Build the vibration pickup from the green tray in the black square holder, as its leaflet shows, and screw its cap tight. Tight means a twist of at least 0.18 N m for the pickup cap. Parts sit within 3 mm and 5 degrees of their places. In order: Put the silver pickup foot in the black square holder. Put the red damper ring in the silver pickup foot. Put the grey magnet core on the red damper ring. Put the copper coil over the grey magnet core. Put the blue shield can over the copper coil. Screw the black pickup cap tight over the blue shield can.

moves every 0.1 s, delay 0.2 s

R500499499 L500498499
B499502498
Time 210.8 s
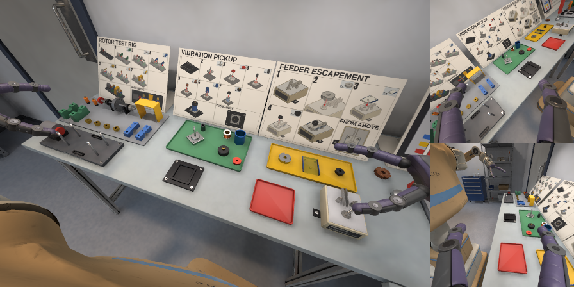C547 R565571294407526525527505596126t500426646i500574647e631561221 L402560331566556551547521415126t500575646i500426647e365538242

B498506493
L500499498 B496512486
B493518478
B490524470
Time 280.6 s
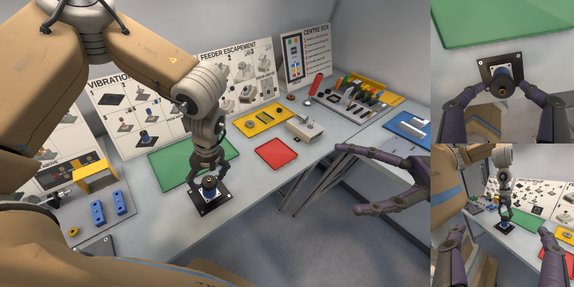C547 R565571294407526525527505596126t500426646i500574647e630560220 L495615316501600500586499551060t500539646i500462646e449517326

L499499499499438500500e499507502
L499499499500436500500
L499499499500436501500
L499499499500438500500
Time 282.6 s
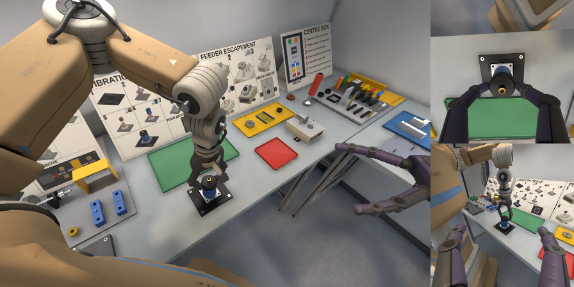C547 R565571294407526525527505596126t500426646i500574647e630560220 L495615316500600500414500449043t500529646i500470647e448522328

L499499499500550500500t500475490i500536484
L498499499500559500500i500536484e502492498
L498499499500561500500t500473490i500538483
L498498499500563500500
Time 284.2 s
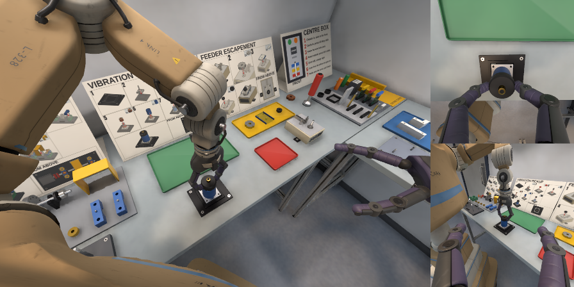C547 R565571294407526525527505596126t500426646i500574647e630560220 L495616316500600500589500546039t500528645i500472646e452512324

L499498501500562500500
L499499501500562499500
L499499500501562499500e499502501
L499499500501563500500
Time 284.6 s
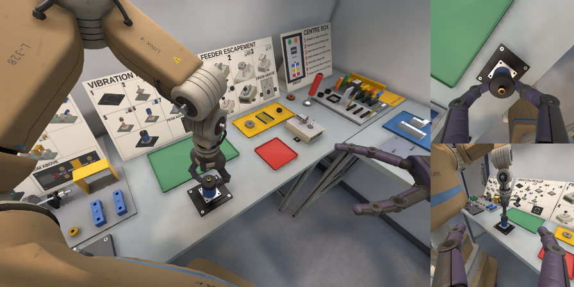C547 R565571294407526525527505596126t500426646i500574647e630560220 L495615316500600499591500459039t500528645i500472646e453510323

L499499500500563500500t500480493i500530489
L499498500500563500500t500493499i500511498
L499499500500558499500t500501500i500499500
L499499500500538499500t500503500i500497500
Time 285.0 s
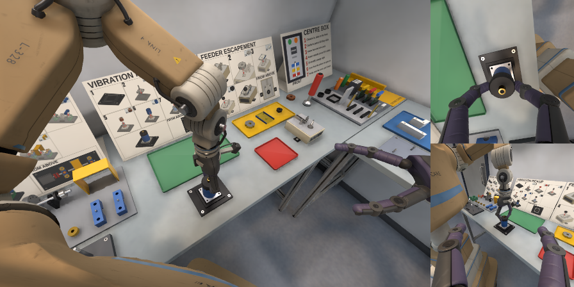C547 R565571294407526525527505596126t500426646i500574647e630560220 L495615316500600500526500403040t500528645i500472646e453509322

L499499500500515500500t500504500i500495500
Lt500508500i500490500
Lt500508500i500492500
Lt500504500i500495500
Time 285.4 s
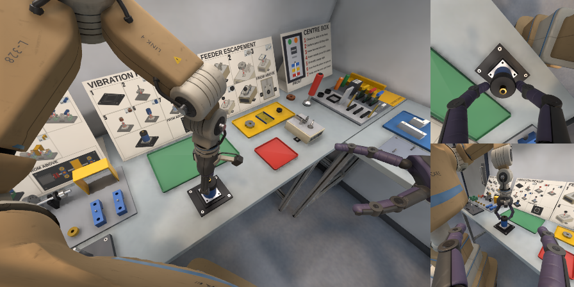C547 R565571294407526525527505596126t500426646i500574647e630560220 L495615316500600500481500402048t500533646i500468647e454508321

hold
hold
L499498499500491500500
L499498499500468500500
L499499499500448500500
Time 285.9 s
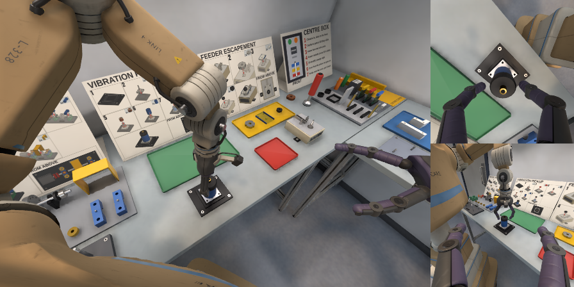C547 R565571294407526525527505596126t500426646i500574647e630560220 L495615316500600500482500402060t500539646i500462647e454508321

L498500500500438500500
L498499500500437500500e497507504
L498499499500437500500
L499499499501438500500
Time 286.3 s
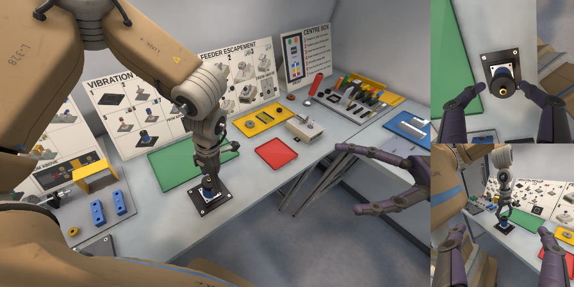C547 R565571294407526525527505596126t500426646i500574647e630560220 L495615316500600499552499415060t500539646i500462647e453510323

L499499499500438500500
L498499499500438500500
L498499499500436500500e497507503
L499499499500437500500
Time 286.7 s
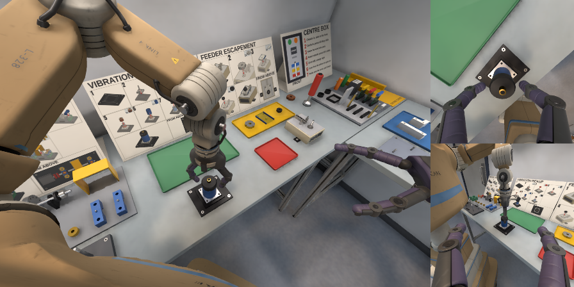C547 R565572294407526525527505596126t500426646i500574647e630560220 L495615316501600500599499487060t500539646i500462647e451514325

L499499499500438500500
L498499499500438500500
L498499499500436500500e499507502
L499499499499437500500
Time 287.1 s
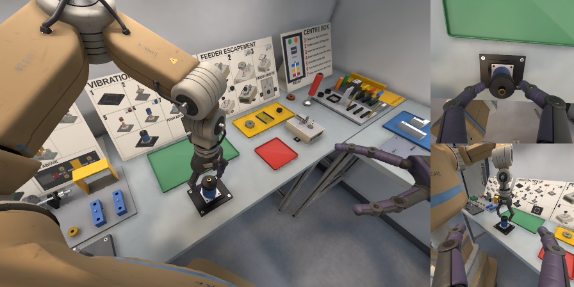C547 R565571294407526525527505596126t500426646i500574647e630560220 L495615316501600500572499570060t500539646i500462647e449517326

L499499499499438500500
L499499499500437500500
L499499499500437501500e501506502
L499499499500437500500
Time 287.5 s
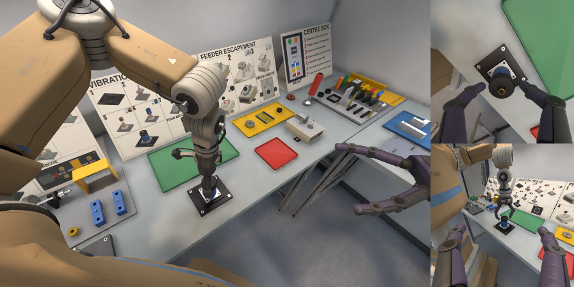C547 R565571294407526525527505596126t500426646i500574647e630560220 L495615316501600500491500600060t500539646i500462647e448520327

L499499499500438500500
L498499499500437500500t500498500i500503500e499503501
L499499499499437500500t500494499i500508499e500500500
L499499499500438500500t500498500i500503500e503494498
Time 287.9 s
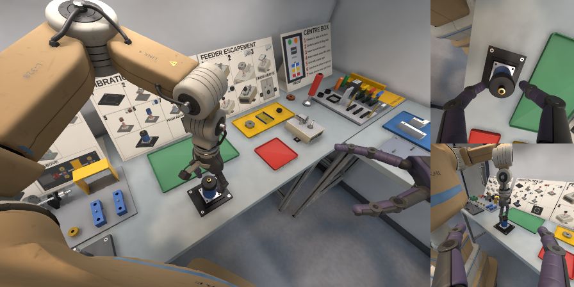C547 R565572294407526525527505596126t500426646i500574647e630560220 L495615316500600500416500554060t500538646i500462647e448523328

L499499499500436500500i500499500
L499498500500447500500
L499499500500470500500t500501500
L499499500500489500500
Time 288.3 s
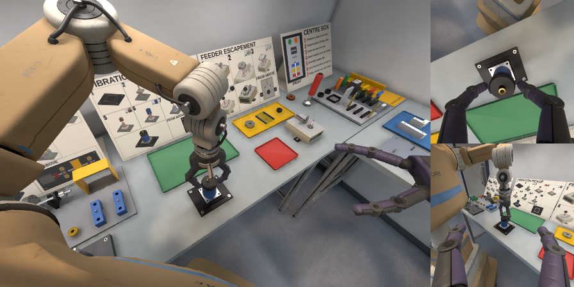C547 R565571294407526525527505596126t500426646i500574647e630560220 L495615316500600500405500469054t500536646i500465646e448522328

hold
hold
L499499499500503499500t500491500i500509500
L499499499500505499500t500488500i500512500
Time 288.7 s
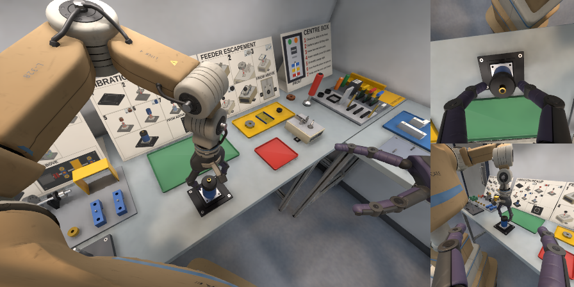C547 R565571294407526525527505596126t500426646i500574647e630560220 L495615316500600500412500453056t500536646i500464646e448523328

L499499499500508500500t500489500i500512500
L499499499500514500500t500495498i500508498e504496498
L499499499500531500500t500485495i500522492
L499499499500549500500t500476491i500535485
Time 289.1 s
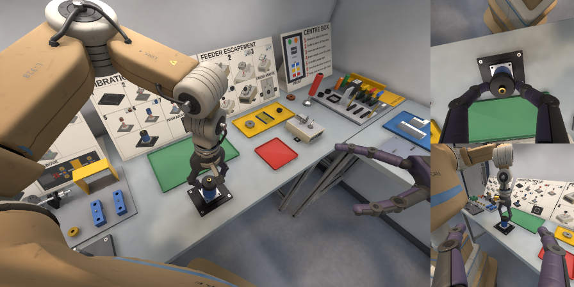C547 R565571294407526525527505596126t500426646i500574647e630560220 L495615316500600500408500461042t500529647i500471647e448523328

L498499499500558500500t500475491i500535485
L498498499500561499500t500473490i500537484e502491497
L498498499500562499500
L498498500501562500500i500538484
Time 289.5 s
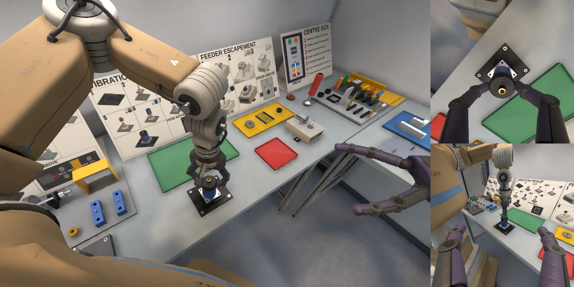C547 R565571294407526525527505596126t500426646i500574647e630560220 L495616315500600500404500528039t500528645i500472646e449521327

L498498500501562500500
L498498500500562500500e503492497
L498499500500560500500
L498498500500560500500
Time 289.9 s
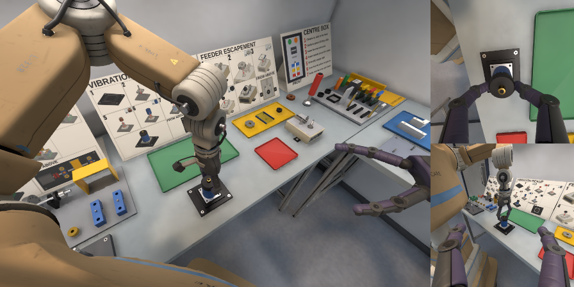C547 R565571294407526525527505596126t500426646i500574647e630560220 L495615316500600500462500593039t500527645i500472646e449518326

L498498500501562500500e504492497
L498499500501561499500
L498499500500562499500
L498499500500562500500e506492495
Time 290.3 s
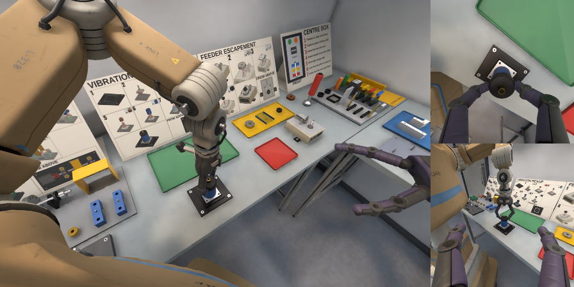C547 R565571294407526525527505596126t500426646i500574647e630561220 L495616316500600500546500589039t500528645i500472646e451515325

L498499500501561500500
L498499500501560499500
L499499500500562499500
L499499500500560500500e501500500
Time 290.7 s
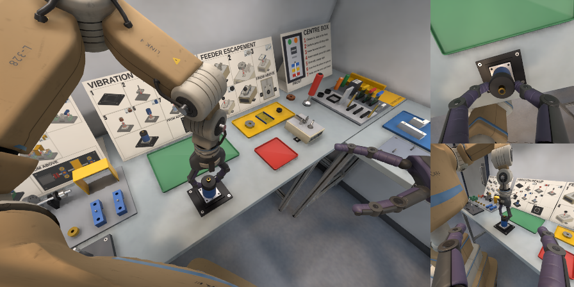C547 R565571294407526525527505596126t500426646i500574647e630560220 L495616316500600500598500521039t500528645i500472646e452511323

L499499500501561500500
L499499500501561500500e500502501
L499499501500562499500
L499499501500561499500t500480493i500530489
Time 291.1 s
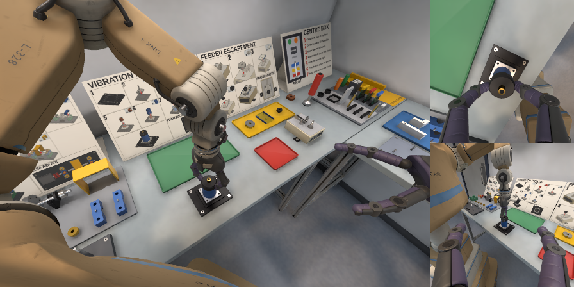C547 R565571294407526525527505596126t500426646i500574647e630560220 L495616316500600500579500439039t500528645i500472646e453510323

L499498501501561499500t500493499i500511498
L499499500501557500500t500501500i500499500
L500499500500538500500t500502500i500497500
Lt500504500i500495500
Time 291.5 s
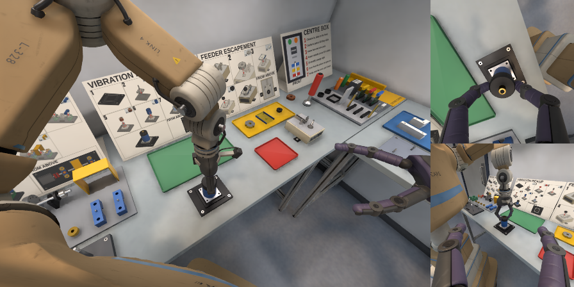C547 R565571294407526525527505596126t500426646i500574647e630560220 L495616316501600500504500400041t500529646i500472646e453509322

Lt500508500i500491500
Lt500509500
Lt500505500i500495500
Lt500501500
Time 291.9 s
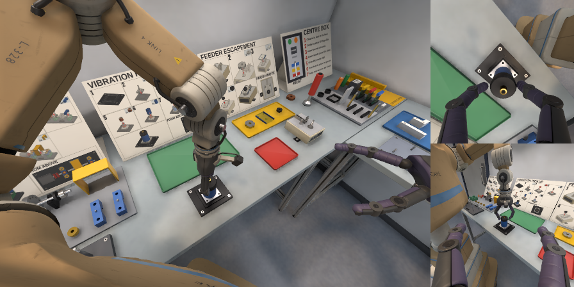C547 R565571294407526525527505596126t500426646i500574647e630560220 L495616316500600500482500402055t500536646i500465646e454508321

Lt500499500
L498499499500493500500
L498499499500471500500
L499499499500449500500
L499499500500439500500
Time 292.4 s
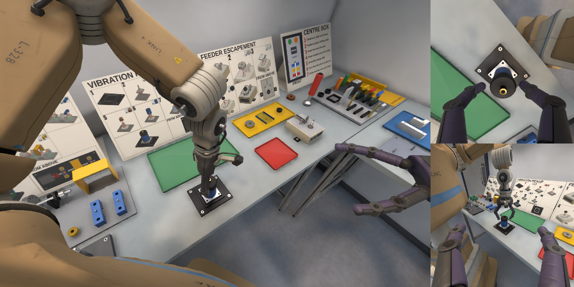C547 R565571294407526525527505596126t500426646i500574647e630560220 L495616316500600500485500401060t500539646i500462646e454508322

L498499500500437500500e497507504
L498499500500437500500
L498499499500438500500
L499499499500438500500
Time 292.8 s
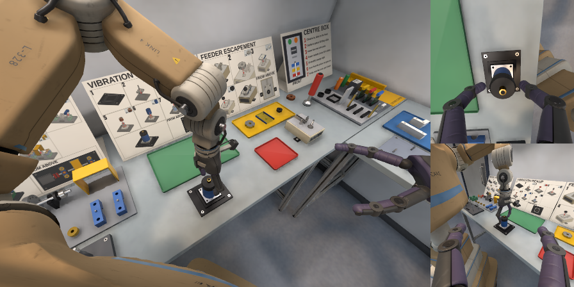C547 R565571294407526525527505596126t500426646i500574647e630560220 L495616316501600500561499420060t500539646i500462646e452511323

L499499499500438500500
L498499499500438500500e499507502
L498499499500437500500
L498499499500438500500
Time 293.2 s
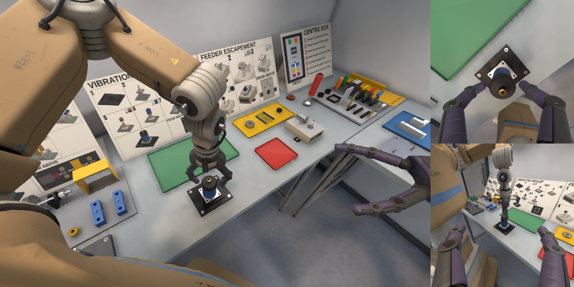C547 R565571294407526525527505596126t500426646i500574647e630560220 L495616316501600500600499497060t500539646i500462646e450515325

L499499499500437500500
L499499499499437501500
L499499499499438500500e499506502
L499499499500437500500
